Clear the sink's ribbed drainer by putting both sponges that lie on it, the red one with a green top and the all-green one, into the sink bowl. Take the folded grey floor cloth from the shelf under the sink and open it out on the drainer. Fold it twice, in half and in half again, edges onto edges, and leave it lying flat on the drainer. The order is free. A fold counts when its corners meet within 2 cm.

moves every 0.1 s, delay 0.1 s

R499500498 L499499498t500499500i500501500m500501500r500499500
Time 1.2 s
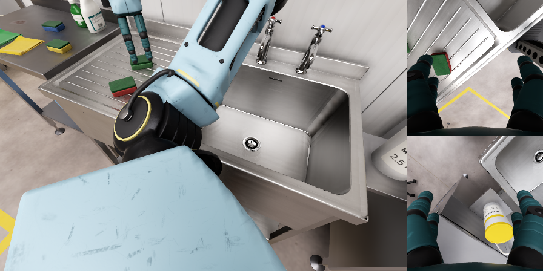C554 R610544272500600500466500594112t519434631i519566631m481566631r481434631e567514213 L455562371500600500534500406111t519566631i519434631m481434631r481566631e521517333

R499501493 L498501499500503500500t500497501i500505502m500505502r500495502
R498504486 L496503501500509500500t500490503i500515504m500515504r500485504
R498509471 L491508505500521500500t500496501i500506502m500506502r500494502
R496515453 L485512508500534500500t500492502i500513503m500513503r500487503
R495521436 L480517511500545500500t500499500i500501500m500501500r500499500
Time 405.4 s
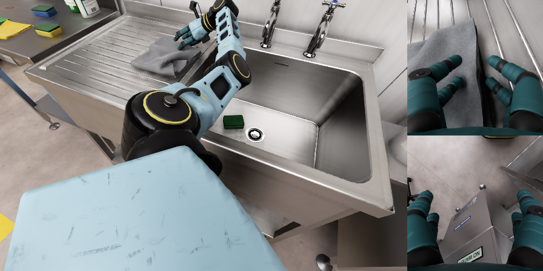C553 R607567207500600500465500594112t519434631i519566631m481566631r481434631e571516140 L478593441428562530555526579034t518525631i519474631m481474631r481525631e515569348

L499501499t500498500i500503500m500502500r500498500
L499503499t500495500i500506500m500505500r500495500
Lt500495500r500495500
Lt500495500i500506500m500505500r500495500
Lt500495500i500506500m500505500r500495500
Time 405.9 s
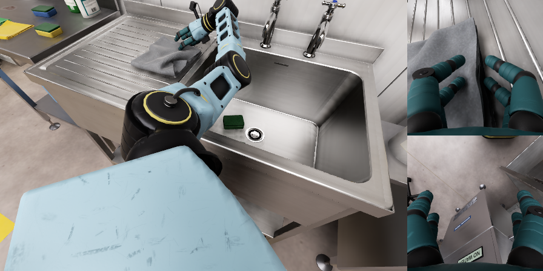C553 R605567204500600500466500594112t519434631i519566631m481566631r481434631e568517138 L478594439428562531556526579023t518520631i519480631m481477631r481520631e514569346

Lt500495500i500506500m500505500r500495500
Lt500495500i500506500m500506500r500495500
Lt500495500i500506500m500506500r500495500
Lt500495500i500506500m500507499r500495500
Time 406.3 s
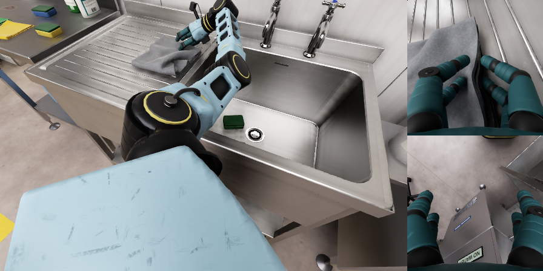C553 R605567204500600500466500594112t519434631i519566631m481566631r481434631e568517138 L478594439428562530556526579010t518514631i519487631m481480632r481515631e514569346

Lt500495500i500506500m500507499r500495500
Lt500495500i500506500m500507499r500495500
Lt500495500i500506500m500502499r500494500
Lt500495500i500506500m500502499r500494500
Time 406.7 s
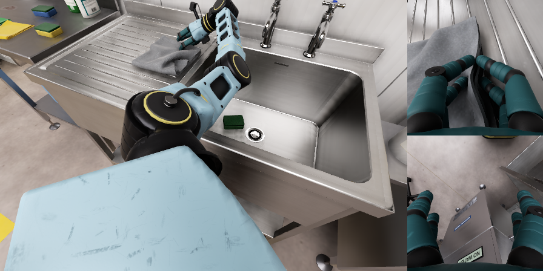C553 R605567204500600500466500594112t519434631i519566631m481566631r481434631e568517138 L478594439428562530556526579000t518508631i519493632m481482632r481512632e514569346

Lt500494500i500506499r500493499
Lt500494499i500506499r500492499
Lt500493499m500503499r500492499
Lm500503499r500492499
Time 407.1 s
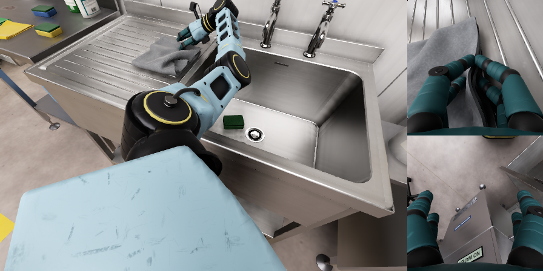C553 R605567204500600500466500594112t519434631i519566631m481566631r481434631e568517137 L478594439428562530556526579000t518505633i519493633m481480632r481507633e514569346

Lt500495497i500509496m500506498r500494497
Lt500490495i500516493m500514496r500488494
Lt500486493i500523488m500522492r500481490
Lt500483491i500526485m500525490r500478487
L499497499r500479488
L499493499
